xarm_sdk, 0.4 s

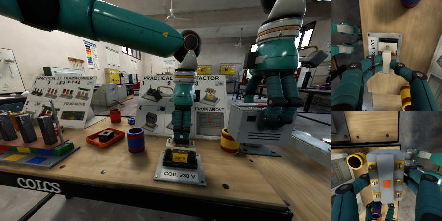R 489 -100 168, 0 0 -100, -99 -16 0, 51, tips 0 -35 145, 12 34 146, -12 34 146. L 492 72 90, -7 1 -100, 99 15 -7, 11, tips 0 14 144, 12 -15 146, -12 -15 146. Base. Camera 196 27 249, 92 28 -27, 29 -96 0
right.set_servo_cartesian([489.0, -99.9, 168.0, 180.0, -0.2, -80.8])
right.set_gripper_position(346)
right.move_thumb(0.0, -34.5, 144.9)
right.move_index(11.5, 34.0, 146.1)
right.move_middle(-11.5, 33.9, 146.4)
left.set_servo_cartesian([492.0, 72.2, 90.1, -176.0, -1.0, 98.8])
left.set_gripper_position(77)
left.move_thumb(0.0, 13.6, 143.6)
left.move_index(11.5, -15.0, 145.7)
left.move_middle(-11.5, -15.0, 145.7)
base.move(0.0, 0.0, 0.0)

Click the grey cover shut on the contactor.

right.set_servo_cartesian([488.9, -99.7, 168.0, 180.0, -0.2, -80.7])
right.set_gripper_position(248)
right.move_thumb(0.0, -3.0, 134.7)
right.move_index(11.5, 5.1, 137.2)
right.move_middle(-11.5, 5.5, 138.4)
left.set_servo_cartesian([492.2, 72.5, 90.0, -176.0, -1.1, 98.8])
left.set_gripper_position(111)
left.move_thumb(0.0, 16.8, 144.0)
left.move_index(11.5, -18.5, 146.0)
left.move_middle(-11.5, -18.4, 145.9)
base.move(-0.1, 0.0, 0.0)
